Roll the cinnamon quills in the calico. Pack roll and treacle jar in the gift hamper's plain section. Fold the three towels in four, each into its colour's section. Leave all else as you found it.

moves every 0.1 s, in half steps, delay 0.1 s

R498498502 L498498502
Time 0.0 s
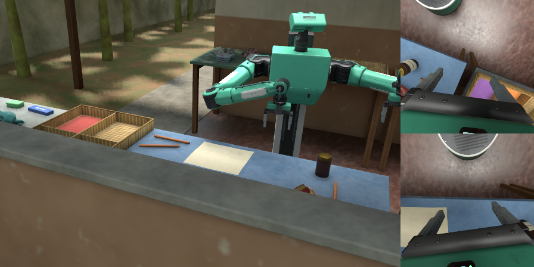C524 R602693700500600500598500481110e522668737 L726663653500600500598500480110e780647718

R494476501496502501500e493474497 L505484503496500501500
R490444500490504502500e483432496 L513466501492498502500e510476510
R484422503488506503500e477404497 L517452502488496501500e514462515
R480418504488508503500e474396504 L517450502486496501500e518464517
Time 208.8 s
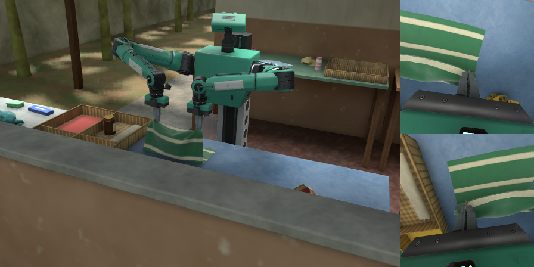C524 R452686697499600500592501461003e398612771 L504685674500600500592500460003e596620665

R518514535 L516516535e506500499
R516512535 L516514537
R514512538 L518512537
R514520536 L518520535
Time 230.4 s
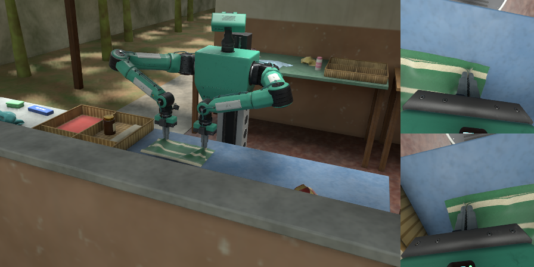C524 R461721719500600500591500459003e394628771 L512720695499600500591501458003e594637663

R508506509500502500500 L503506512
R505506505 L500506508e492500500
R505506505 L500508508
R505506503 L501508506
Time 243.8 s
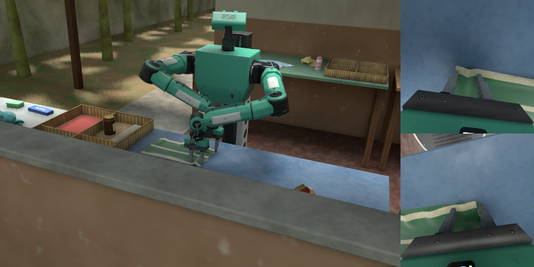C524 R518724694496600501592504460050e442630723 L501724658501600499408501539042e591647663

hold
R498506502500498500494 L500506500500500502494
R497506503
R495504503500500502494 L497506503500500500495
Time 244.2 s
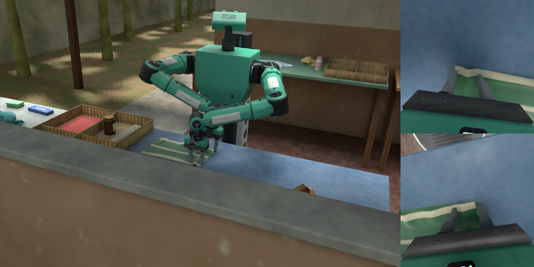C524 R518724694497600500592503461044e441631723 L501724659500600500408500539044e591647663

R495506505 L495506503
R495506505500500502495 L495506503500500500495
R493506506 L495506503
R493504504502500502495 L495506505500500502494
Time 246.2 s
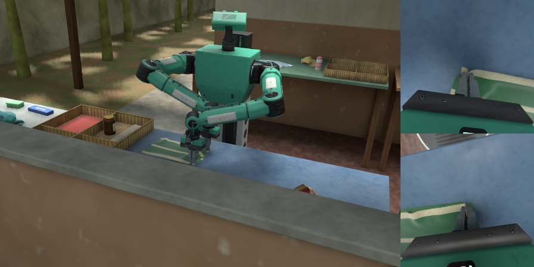C524 R514724696496600501592504461004e437630725 L496724660501600500408501540004e586648663

R497504503500500500504 L498506502500500502504
hold
R498506502
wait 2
R491482508500504498500 L495484503500502500500
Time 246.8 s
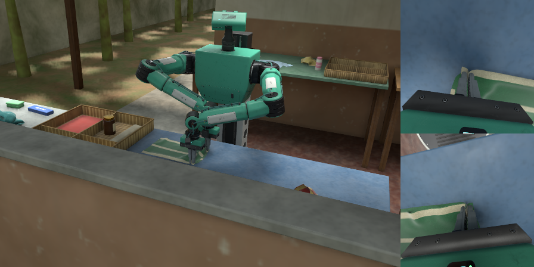C524 R514724696496600501592504461004e437630725 L496724661500600500408500540004e586648663

R486458511497506497500 L487462507500506500500
R484444510497508495500 L484446510500508500500
R484446512499506496500 L484444512500506500500
R480448512 L479446509
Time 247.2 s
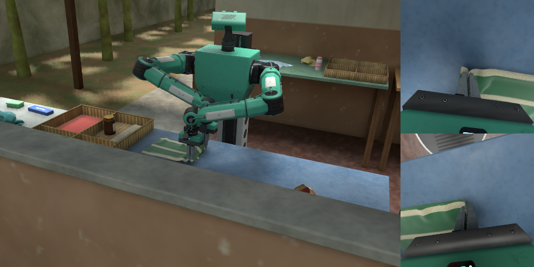C524 R510716697499600500590501456004e431625730 L493716662500600500410500544004e585644663

R476452513500500498500e473468524 L477452509
R474452514 L476452511498498500500
R472452514500498500500 L476452511
R471454517 L474452514500498500500e475474505
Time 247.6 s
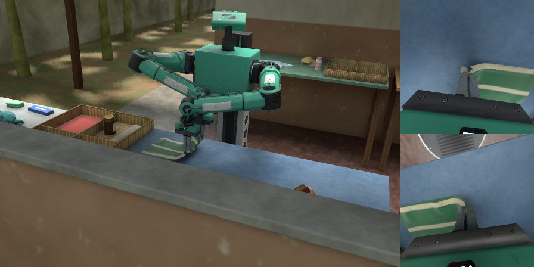C524 R505705700500600499590499457004e424618736 L488705664500600500410500544004e580639664

R470456515500498500500 L476452513500496500500
R472454514 L476452513
R474452512500498502500e479474527 L476454511500498500500
R474454514500496502500e479474527 L475454509
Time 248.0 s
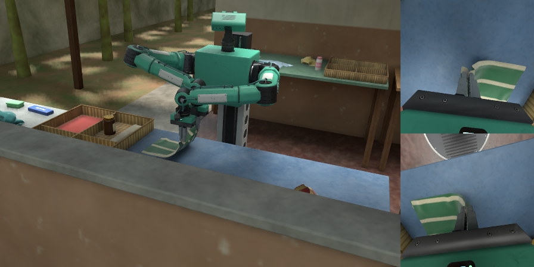C524 R499695703500600499591499458004e419612743 L483695666500600500409500542004e575633665

R474454514e476478530 L475452509500498500500
R472452514500498500500e474482532 L476452511
R472454514e476484532 L476456511498496500500
R472452512502494500500e477484534 L482452510498492500500
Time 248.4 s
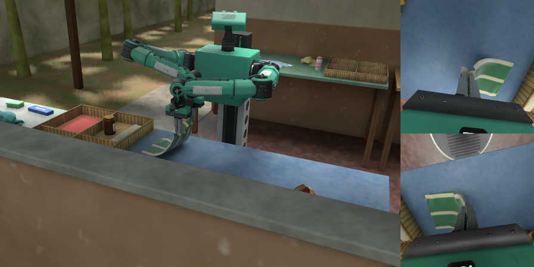C524 R493685705500600499592500460004e413607750 L477685668500600500409500541004e570628667

R472450512502488500500 L488450509500488500500
R472450512500486500500 L491450508500486500500
R472448512500486500500 L491448506500486500500
R470450513500486500500 L490448508500486500500
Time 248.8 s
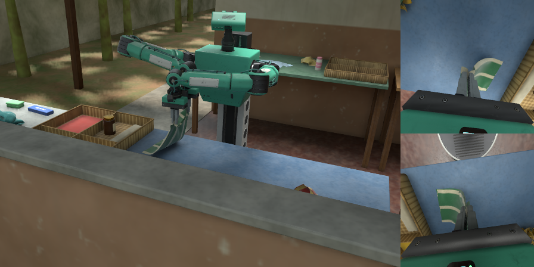C524 R486674708500600500595499468004e408604758 L474674670500600500405500532004e567623669

R470450511500486502500 L488448509500486500500
R472450512500486502500 L490452508500486500500e482472512
R473448510500486500500 L491450508500486500500
R474450514500488500500e486486532 L491450508500486500500
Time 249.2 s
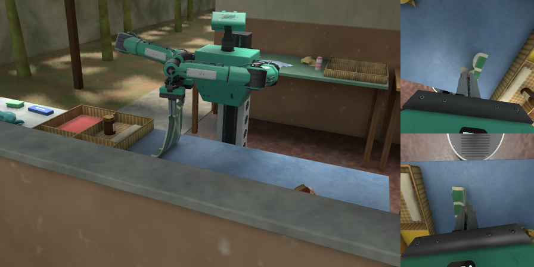C524 R479663710500600499598500478004e404602766 L471663671500600500402500522004e564616671

R472452514500486500500 L491452508500486500500
R475458509500480500500 L501458506498482500500
R480468504500476502500 L510468508498476500500
R484472499500474502500 L516472507500474500500
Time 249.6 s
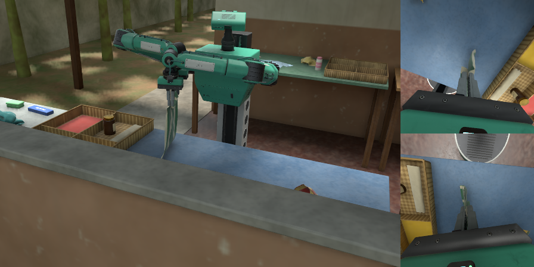C524 R473654712501600499600499491004e401600772 L470654673500600499400500509004e563611673

R485472499500474500500 L518472506500474500500
R484474499500474500500 L516472509500474500500
R482474502500474502500 L516470509500474500500e509480504
R482474502500474502500 L516472509500474500500e509480504
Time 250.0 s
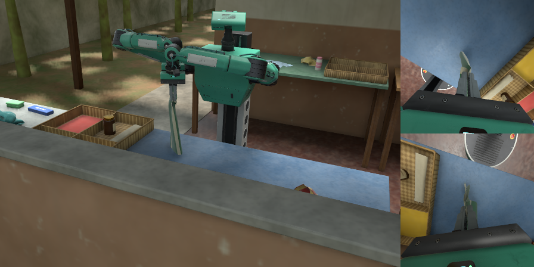C524 R469648712501600500599500511004e400601774 L473648674501600499401500489004e565608673

R484472499500474500500 L516472509500474500500e509484504
R484472501500474500500 L516474509502474500500e509486502
R482472502500474500500 L516474509502474500500
R482472500500474500500 L514472509500474500500
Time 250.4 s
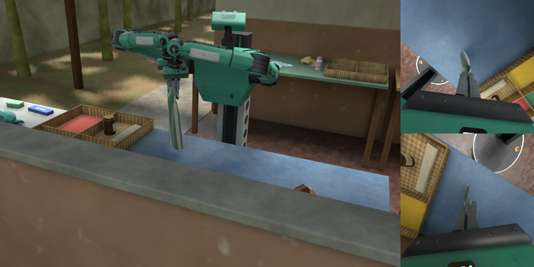C524 R464642712500600500595500531004e399602776 L476643676501600500405501469004e568603674

R482474500500474502500 L514472509500474500500
R482474500500474502500 L516472507500474500500
R484474499500474500500e497498507 L516474507500474500500
R485478499500474500500 L515476513500474500500
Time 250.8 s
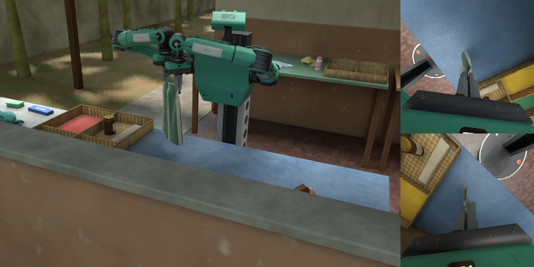C524 R460637711501600500587499549004e398602778 L479637677501600500413501451004e570600675

R487480497498474502500 L514482519500474500500
R489482494500474502500 L515484521500474500500
R490484494500474500500 L515484523500474500500e510482508
R490484494500474500500 L513484524500474500500
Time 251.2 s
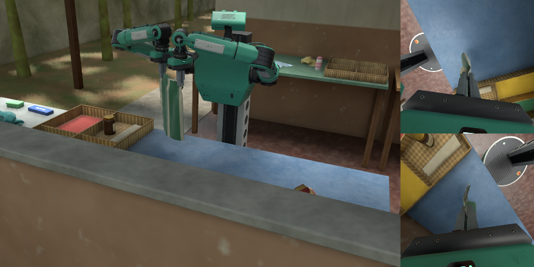C524 R456633710500600500576500565004e398602778 L481633681501600500424501435004e573596676

R490482494500474500500 L513482524500472500500
R490482494500474500500e505488503 L513482522500472500500
R490482494498472500500e506476509 L512484518500474500500
R489482496498472502500e503486505 L514482519500474500500
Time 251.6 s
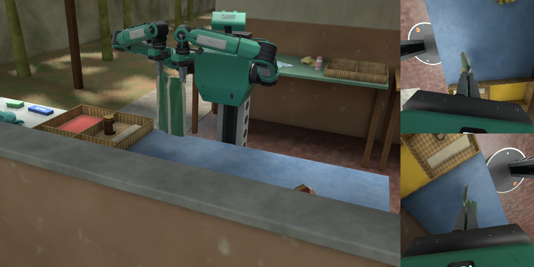C524 R453630708501600500561499579004e398600779 L484630686501600500439501421004e575592678

R489484496500474500500e502496498 L515482521500474500500
R490484494500474500500e504492501 L515484521500474500500
R490482494500476500500e509482504 L514484519500476500500
R498488498500486502500e507486503 L511490512500484500500
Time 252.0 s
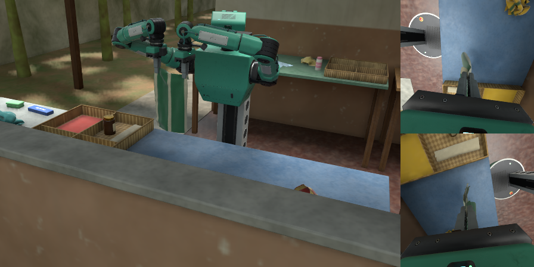C524 R450626707501600500544500590004e399598780 L486626690501600500456500410004e577589679

hold
R502498500
R500498500500500500500
hold
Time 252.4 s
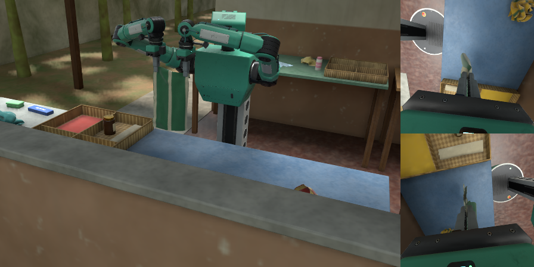C524 R450625706500600500540500592004e400597780 L487626691500600500460501408004e577588679

hold
hold
hold
hold
